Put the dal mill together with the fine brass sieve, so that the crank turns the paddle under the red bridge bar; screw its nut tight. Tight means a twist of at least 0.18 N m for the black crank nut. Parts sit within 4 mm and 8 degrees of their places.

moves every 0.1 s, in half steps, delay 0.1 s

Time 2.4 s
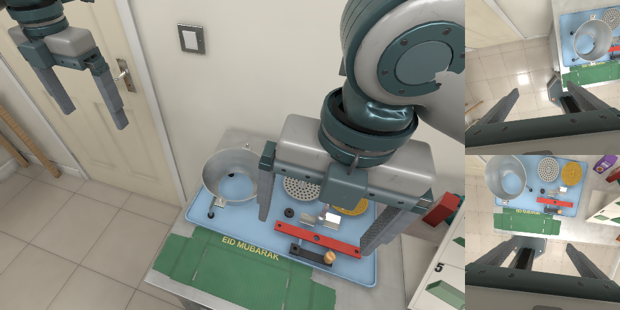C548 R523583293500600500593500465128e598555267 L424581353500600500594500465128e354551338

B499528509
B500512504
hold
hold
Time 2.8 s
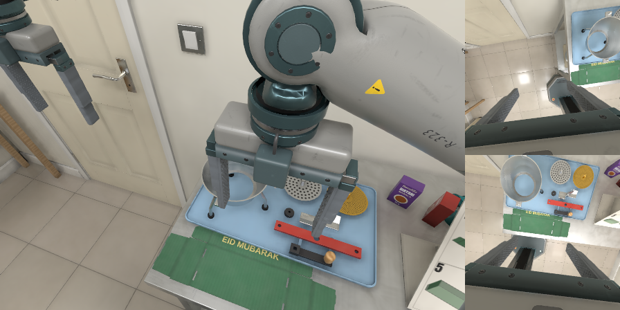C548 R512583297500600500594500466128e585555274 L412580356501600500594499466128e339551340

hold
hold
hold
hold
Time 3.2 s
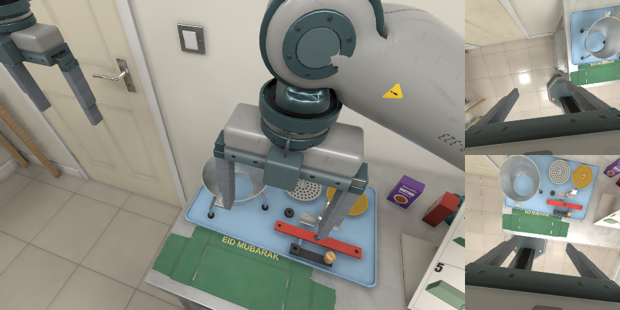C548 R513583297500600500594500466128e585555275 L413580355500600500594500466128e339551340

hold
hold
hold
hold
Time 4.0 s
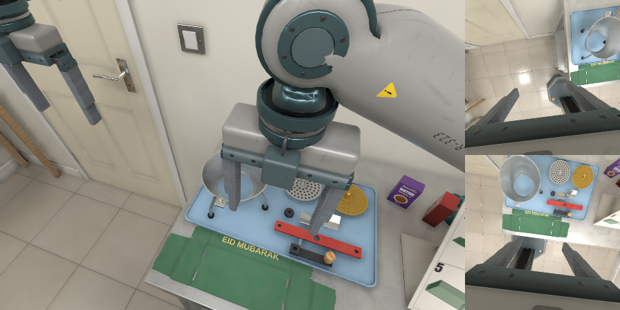C548 R514584298500600500594500466092e585555274 L412580355500600500594500466128e339551340

R568558550500500500460e542498437
R580568561502500499460e542496432
R589574567502500499485e538494434
R593580572e531494443
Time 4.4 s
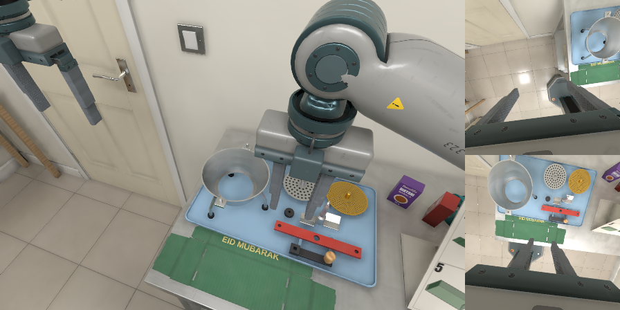C548 R525594307500600499594500466040e591555265 L413580355500600500594500466128e339551340

R595580573e525512462
R595582573e520530478
R595580573
R595582573
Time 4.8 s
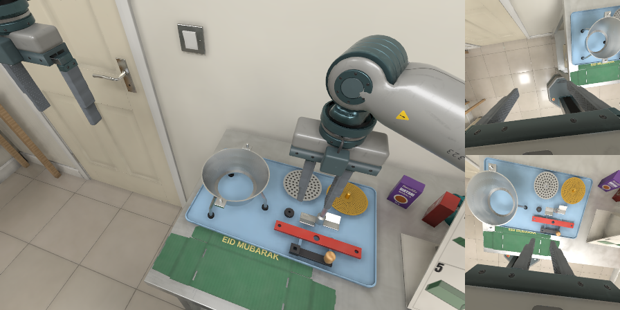C548 R540607319499600499594500466040e595556258 L413580355500600500594500466128e339551340

R595582573
R595582573
R593582574
R593582574
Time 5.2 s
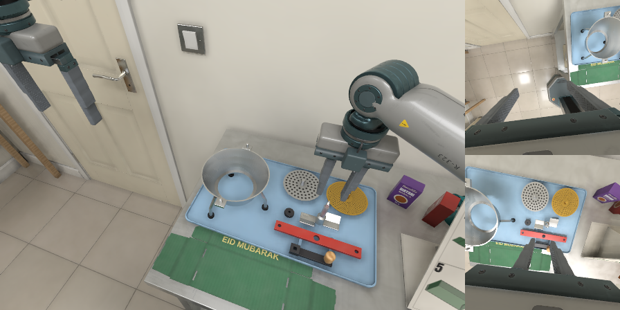C548 R555621332499600499594500466040e597564259 L413580355500600500594500466128e339551340

R591584574
R591584572
R587582569e483536536
R579578564
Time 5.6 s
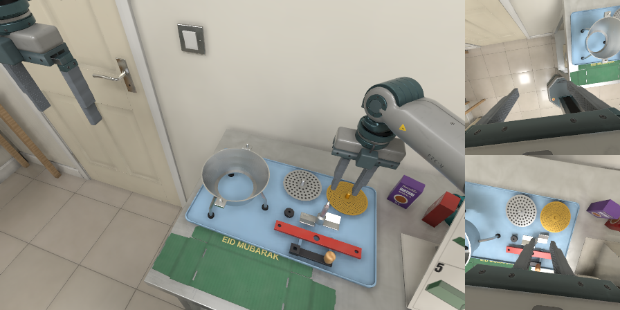C548 R572637346499600499594500466040e595574264 L413580355500600500594500466128e339551340

R570570556
R556562544e480542534 Le503502503
R541552534e483542529
R524542521e488534519
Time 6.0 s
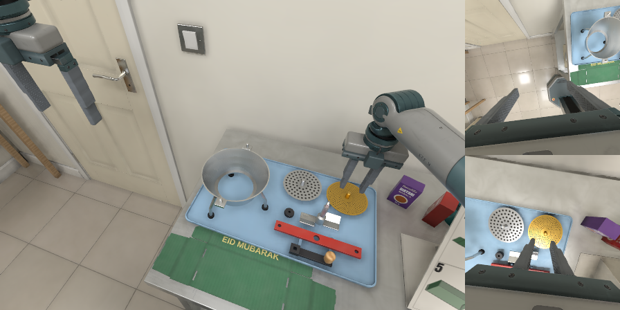C548 R582647353499600499594500466040e593578269 L413580355500600500594500466128e339551340

R512532511
R503518503
R500510500
R499504498502500499500
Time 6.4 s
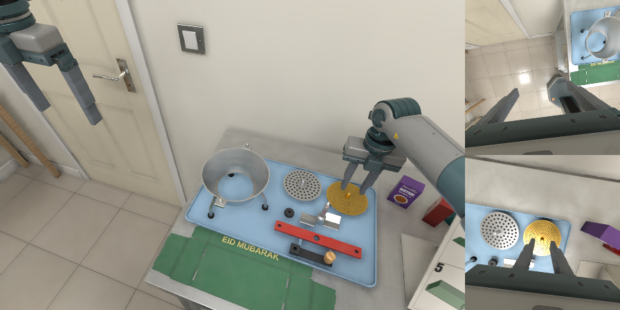C548 R584652356500600499594500466040e592582271 L413580355500600500594500466128e339551340

hold
hold
hold
hold
hold
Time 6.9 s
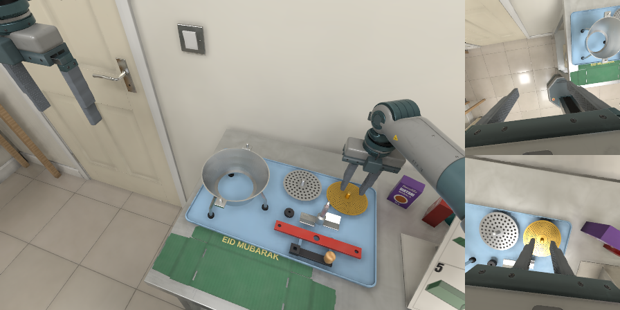C548 R584653356500600500594500466040e592582270 L413580355500600500594500466128e339551340

R497496497
hold
R499496496
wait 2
R497514497
R497528497
R497540497
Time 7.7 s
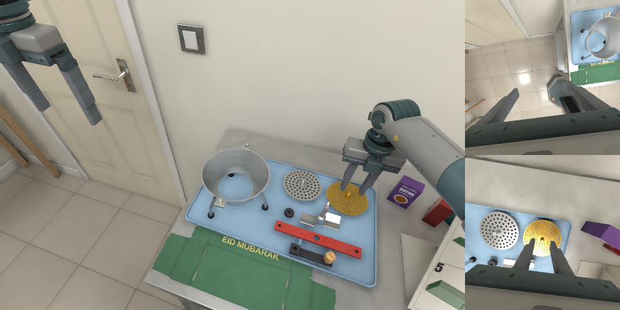C548 R584653355500600500594500466040e592582270 L413580355500600500594500466128e339551340

R499540498
R499534498
R499524498
R499514498
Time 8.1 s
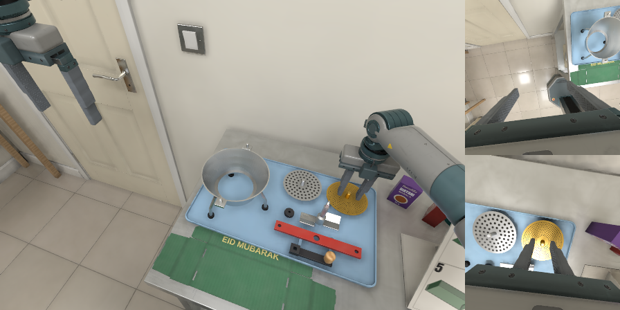C548 R584659355500600500594500466040e592586270 L413580355500600500594500466128e339551340

hold
hold
hold
R499498498500500500460
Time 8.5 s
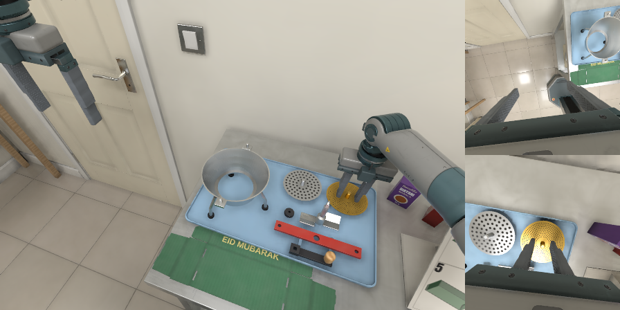C548 R584661355500600500594500466040e592587270 L413580355500600500594500466128e339551340

hold
hold
hold
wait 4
R499476496
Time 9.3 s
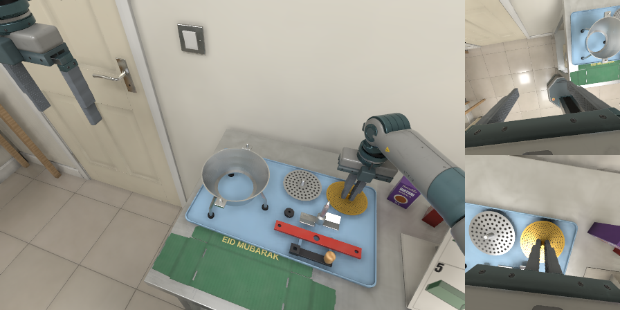C548 R584661355500600500594500466011e592587270 L413580355500600500594500466128e339551340

R497452497
R487420498
R474396498
R451384500
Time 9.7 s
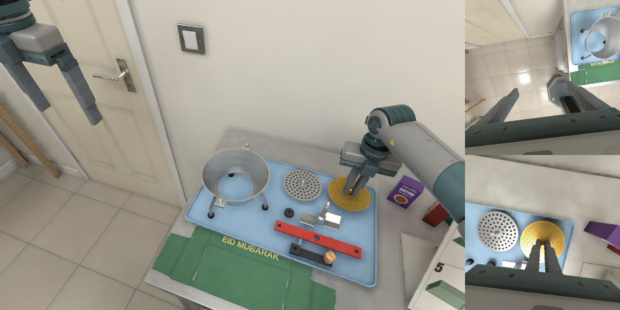C548 R583654355500600500594500466011e592584270 L413580355500600500594500466128e339551340

R430382501
R408392502
R392404501
R380418501e467456539
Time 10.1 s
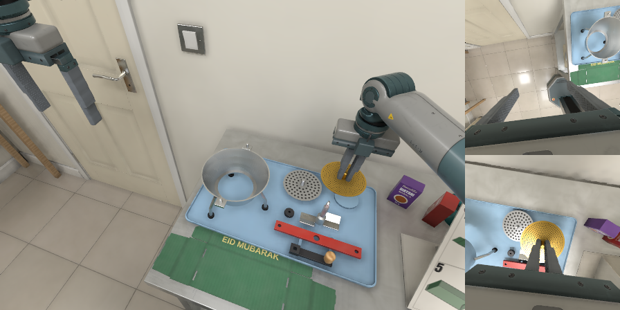C548 R571635356500600500594500466011e591575272 L413580355500600500594500466128e339551340

R374430501e462458543
R367442501
R363452501
R359460502
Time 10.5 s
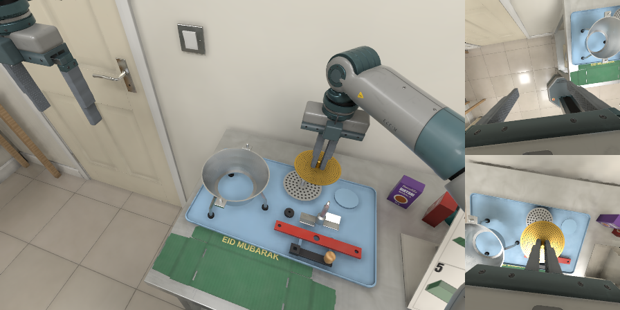C548 R550624356501600500594500466011e585568278 L413580355500600500594500466128e339551340

R359468502
R357478503
R356486501
R359504502
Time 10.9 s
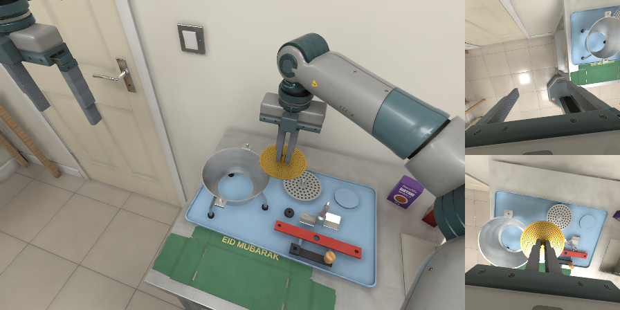C548 R527620357501600500594499466011e577565286 L413580355500600500594500466128e339551340

R363524503e431504558
R384550500
R409568500
R442576499
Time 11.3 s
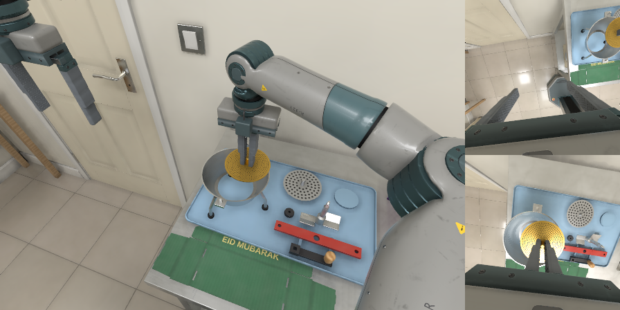C548 R505624357501600500594499466011e565564296 L412580355500600500594500466128e339551340

R467574497
R484562497
R494548496
R497530497
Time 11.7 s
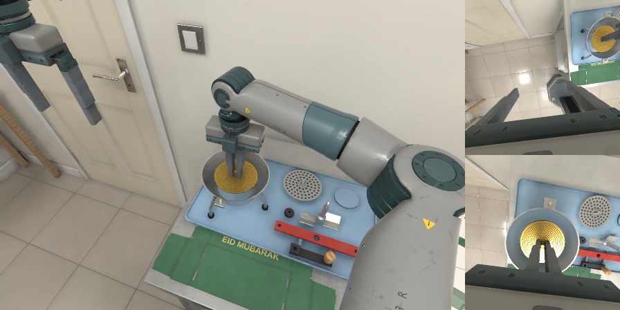C548 R499636357500600500594500466011e562571299 L413580356500600500594500466128e339551340

R499518498
R501508497
R501504497
hold
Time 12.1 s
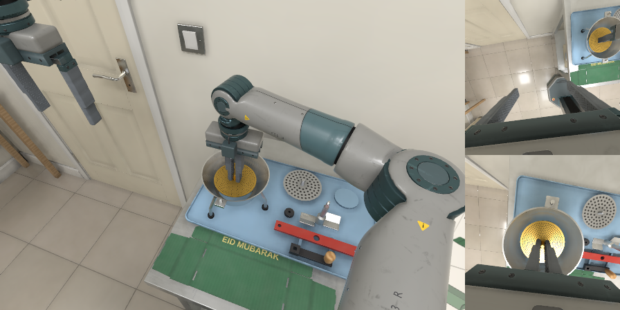C548 R499640357500600500594500466011e562574300 L412580355500600500594500466128e339551340

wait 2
R501498497
hold
R503498497
hold
R503498497
hold
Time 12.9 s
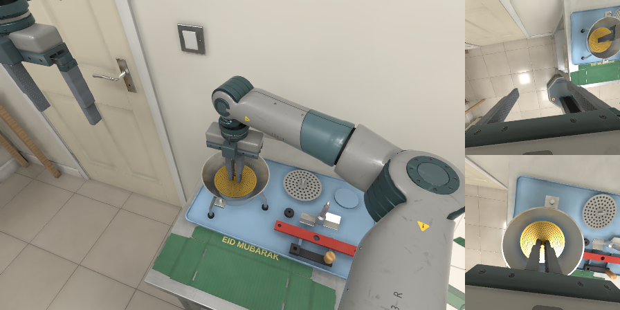C548 R499640357500600500594500466011e562574300 L412580355500600500594500466128e339551340

hold
R502500495
R502504493
R504508492
R502510493
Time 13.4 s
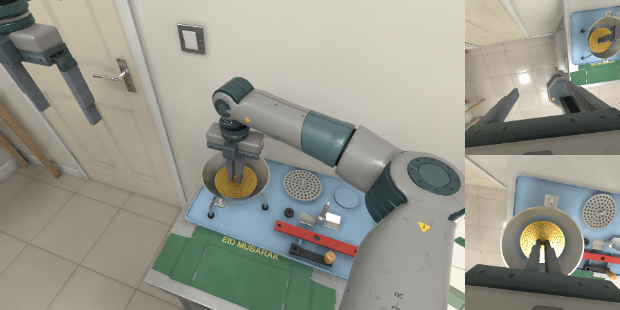C548 R499641357500600500594500466011e562574299 L412580355500600500594500466128e339551340

R502510495
R501510496
R501510497
R501510497
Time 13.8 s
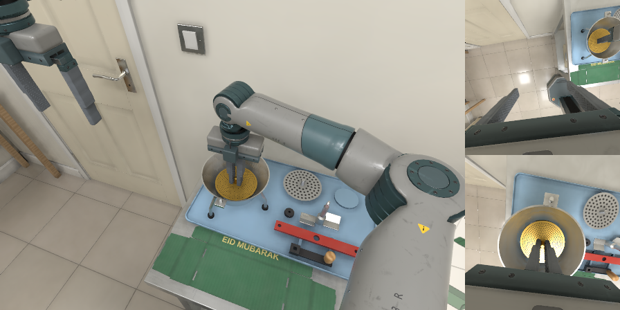C548 R500643357500600500594500466011e563576299 L413580355500600500594500466128e339551340

R501510497
R501510497
R501510497
R501510497
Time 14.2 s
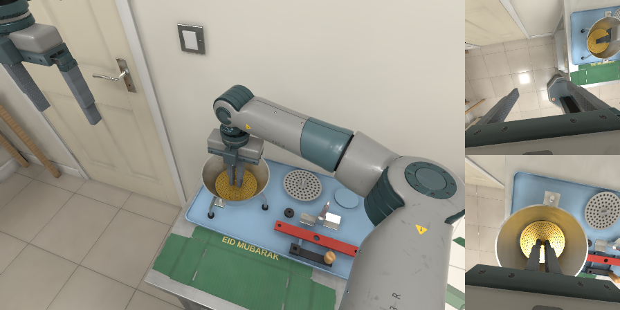C548 R500645357500600500594500466011e563577299 L412580355500600500594500466128e339551340

R501510497
R501510497
R501508497
hold
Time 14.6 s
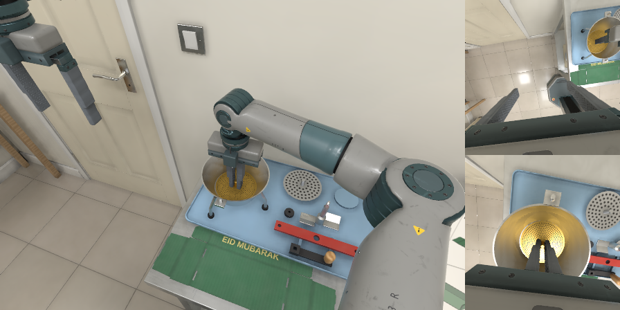C548 R500647357500600500594500466011e563578299 L412580355500600500594500466128e339551340

R501498497
hold
hold
hold
hold
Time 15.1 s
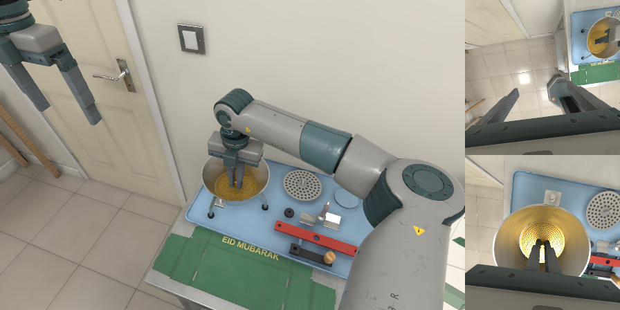C548 R500647357500600500594500466011e563578299 L412580355500600500594500466128e339551340

hold
R501498497500500500519
hold
hold
hold
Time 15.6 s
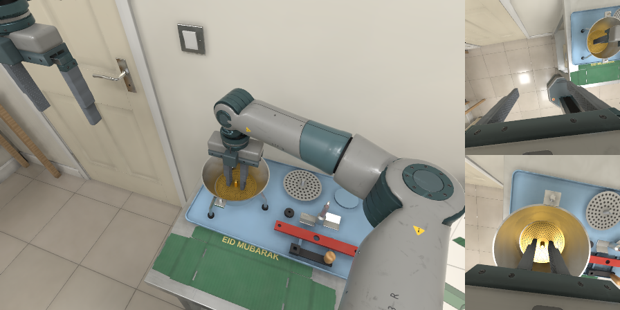C548 R500647357500600500594500466030e563578299 L412580355500600500594500466128e339551340

hold
R501496496
R501486496
R501470496
R505444496
R513420494
R530402490
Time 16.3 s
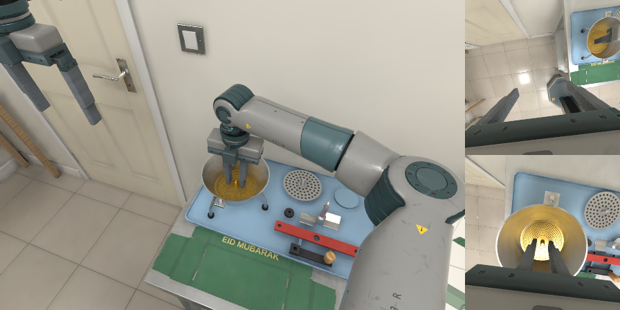C548 R500643356500600500594500466030e563576299 L413580356500600500594500466128e339551340

R552398480
R577408471500500500512
R600430463
R615458458
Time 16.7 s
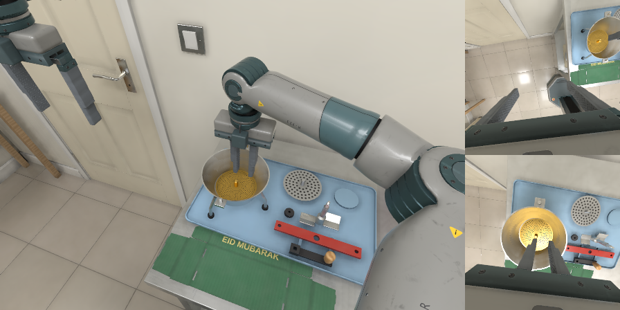C548 R507627354500600500594500466030e568568295 L412580355500600500594500466128e339551340

R625482457
R626502454
R626516454e574514419
R624522455
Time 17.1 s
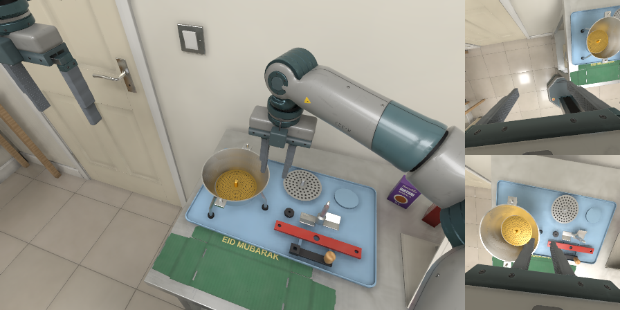C548 R526623348500600500594500467042e580567283 L413580355500600500594500466128e339551340

R620526456
R613526459
R600528463
R583528469
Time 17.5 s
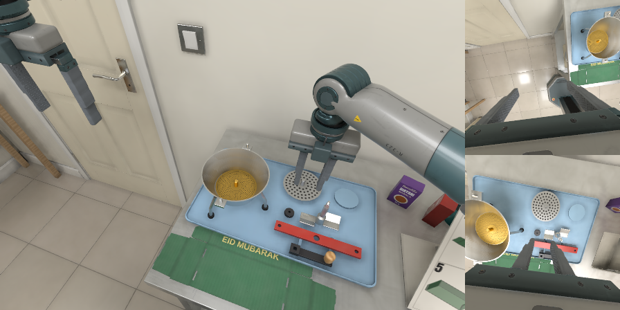C548 R548628341500600500594500467042e593571267 L413580355500600500594500466128e339551340

R564530476
R543528483
R522526490
R509520495
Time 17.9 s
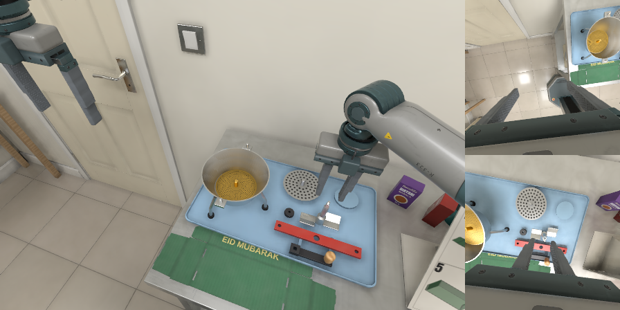C548 R558632338500600500594500466042e597573262 L413580355500600500594500466128e339551340

R503512497
R501506497
hold
hold
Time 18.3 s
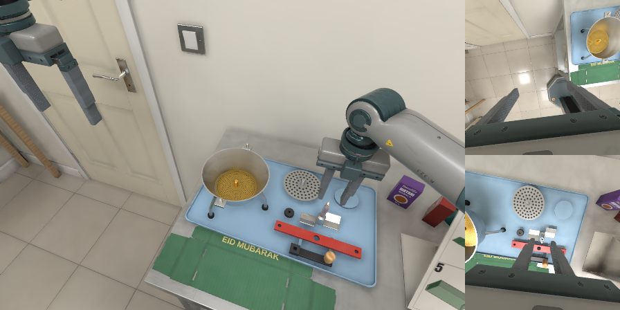C548 R560635337500600500594500467042e597575261 L413580355500600500594500466128e339551340

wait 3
R497496499
hold
hold
R497498499
hold
hold
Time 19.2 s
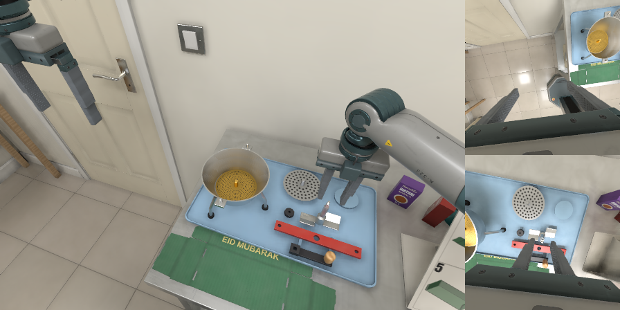C548 R559635337500600500594500466042e597575261 L413580355500600500594500466128e339551340

hold
R499518496501502502500
R499540496501504502500
R501562496500506500500
R501572497500506500500
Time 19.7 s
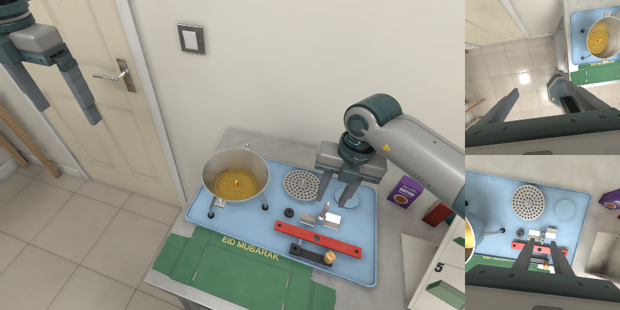C548 R559639337499600500594500465042e597576261 L413580355500600500594500466128e339551340

R501570497e500528500
R499562498
R499544498
R497530499
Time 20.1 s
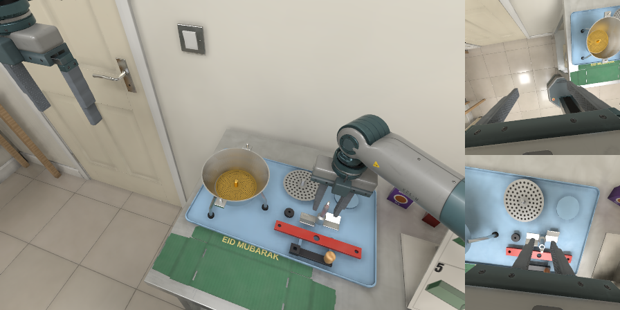C548 R559650337500600500593500463042e598581261 L413580355500600500594500466128e339551340

R497518499
hold
R499502498
hold
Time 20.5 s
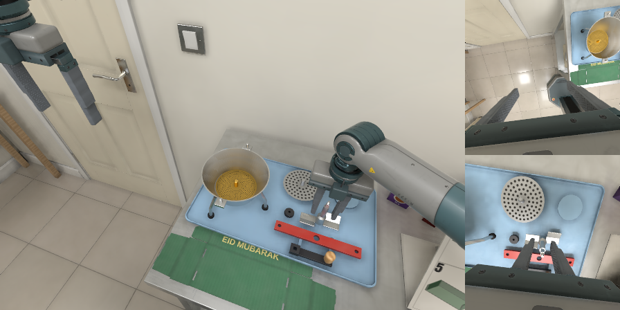C548 R559654337500600500593500463042e598583261 L413580355500600500594500466128e339551340

R499498498502500499460
R499498498502500499460
R499498498500500500460
R499498498500500500487
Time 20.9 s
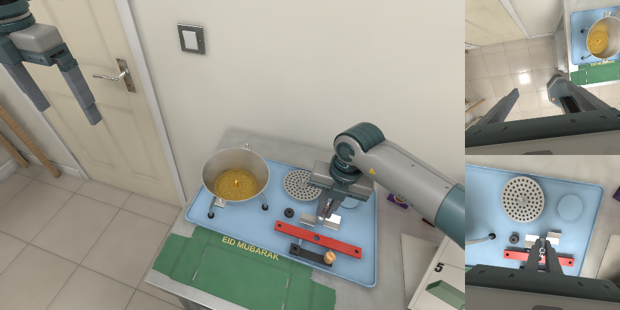C548 R559654337500600500593500463013e598583261 L413580355500600500594500466128e339551340

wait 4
R499480498
R499456498
R496426499
R489402499
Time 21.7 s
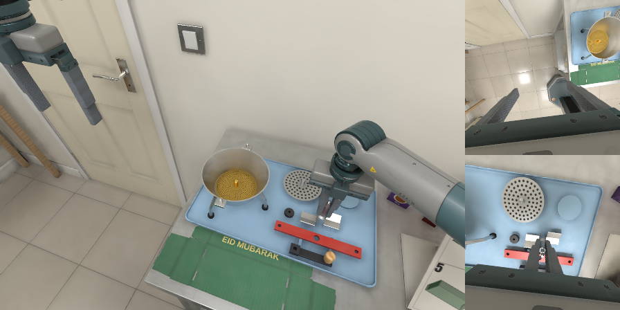C548 R559651337500600500593500463013e598582261 L413580355500600500594500466128e339551340

R478384503500502500500
R469376509500506500500
R460386512500524500500
R452400514500540500500e471442538
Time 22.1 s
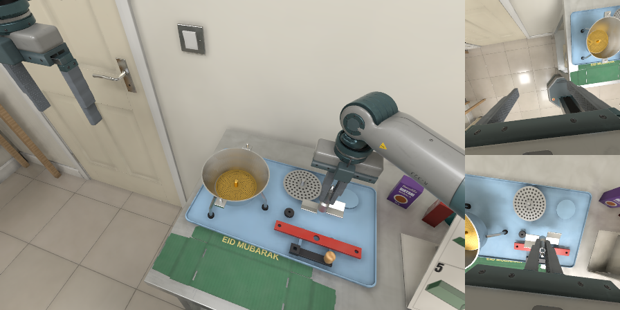C548 R556632338500600501592501461013e596572264 L413580355500600500594500466128e339551340

R446418516500554500500
R442432516500560500500
R436444518500562500500
R431454520500564500500
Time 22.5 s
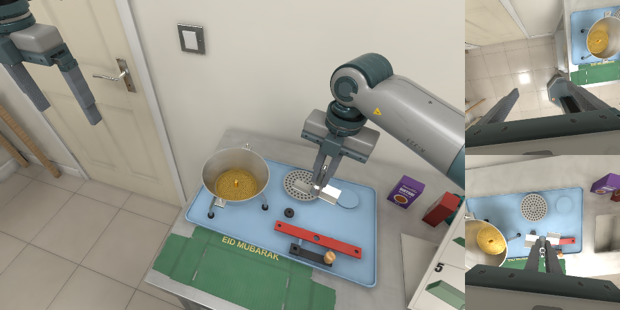C548 R548620341500600500579500439013e592565268 L413580355500600500594500466128e339552340

R429462522500564500500
R426470524501564502500
R424478524501562502500
R422482525501562502500
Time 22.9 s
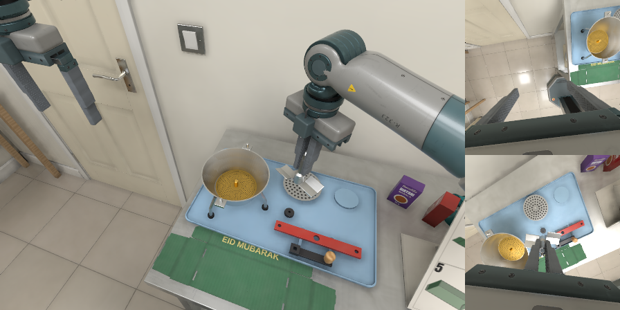C548 R537613345500600500552500415013e585560276 L413580355500600500594500466128e339551340

R422486525500562500500
R419492524500564500500
R419496524500564500500e445480549
R421500523502564499500
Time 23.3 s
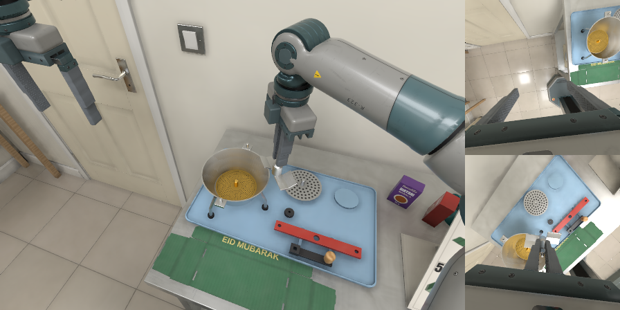C548 R524611349500600500519500402013e577557284 L413580355500600500594500466128e339551340

R422506525502562499500
R423514522503560501500
R424530524501552502500
R429546522501540502500
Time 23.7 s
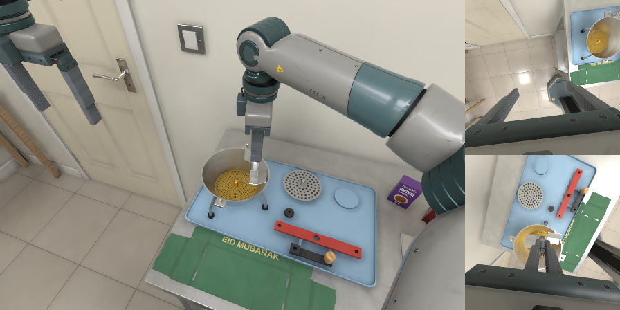C548 R511612353501600500483500401013e568554291 L412580355500600500594500466128e339551340

R446558515
R465560508
R482554502
R494542500
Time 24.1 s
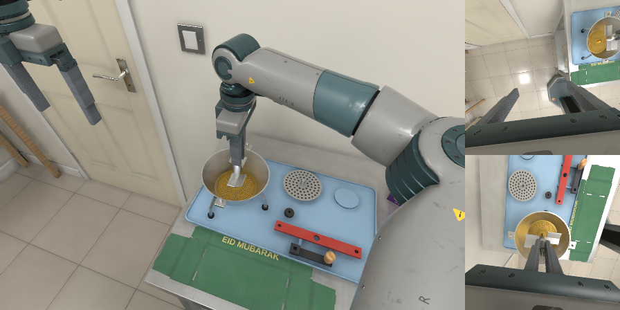C548 R501621357500600500466500406013e561558297 L412580356500600500594500466128e339551340

R499528498
R501516497500502500500
R499508498
R499504496
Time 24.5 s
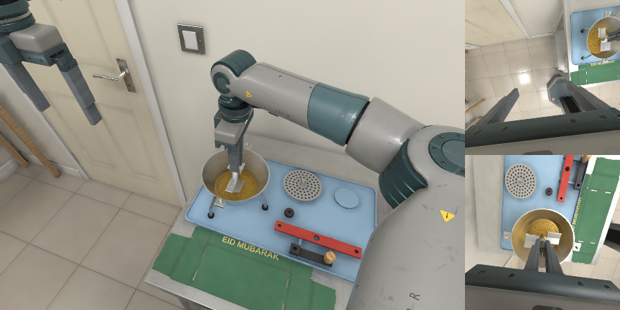C548 R500627357500600500466500406013e561561298 L413580355500600500594500466128e339551340

hold
hold
hold
hold
hold
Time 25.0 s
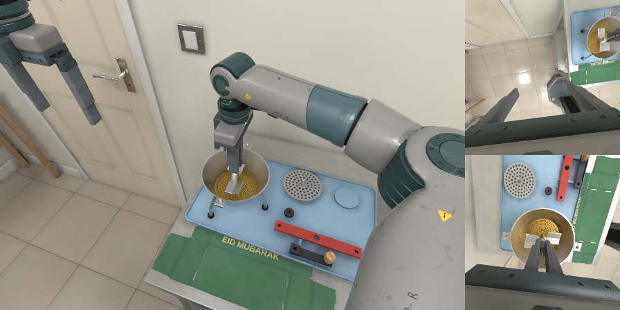C548 R499628357500600500465500406013e561562298 L412580355500600500594500466128e339551340

R503498497
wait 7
R501498496
R501502496502500499500
R501506496
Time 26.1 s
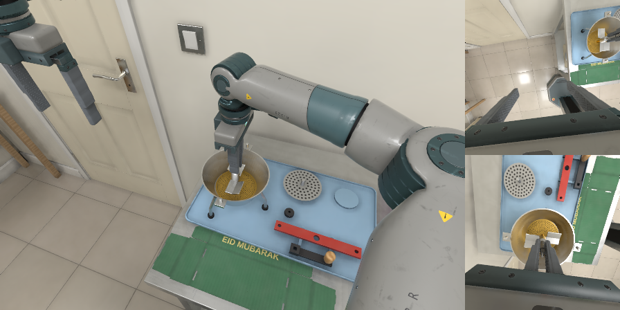C548 R500628357500600500465500406013e562562298 L412580355500600500594500466128e339551340

R501510497
R501512497
R501512497
R501512497
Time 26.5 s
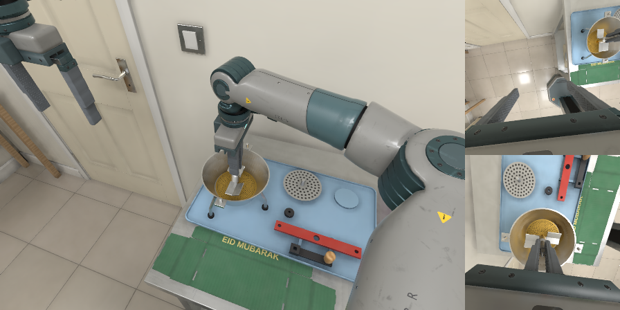C548 R500630357500600500465501406013e562563298 L412580355500600500594500466128e339551340

R501510497
R501510497
R501512496
R501512496
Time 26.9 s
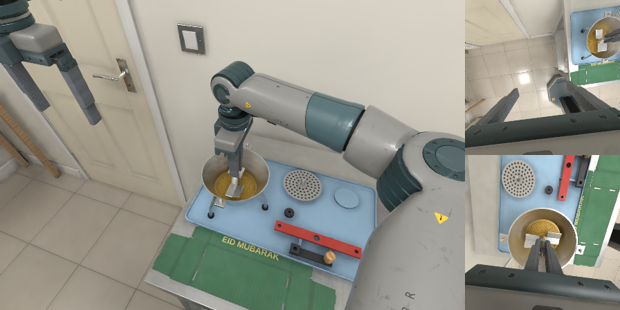C548 R500632357500600500465501406013e562564298 L412580355500600500594500466128e339551340

R501512497
R501512497
R501512497
R501512497
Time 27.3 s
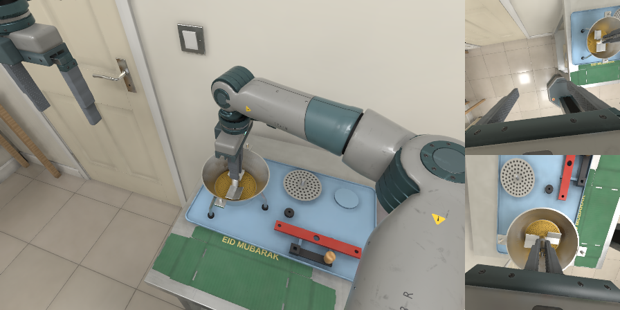C548 R500635357500600500465501406013e562566298 L412580355500600500594500466128e339551340

R501512497
R501508497
R501504496
hold
